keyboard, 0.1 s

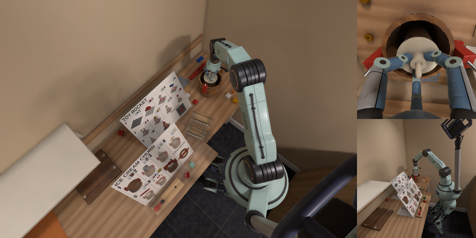R 174 931 678, 0 100 1, -90 0 -44, 25, tips 0 -18 147, 21 12 146, -17 10 146. Base. Camera 1861, -4 93 37, 100 4 0

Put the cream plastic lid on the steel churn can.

> z6 thumb 0 -2 0 index 2 1 0 middle -2 1 0
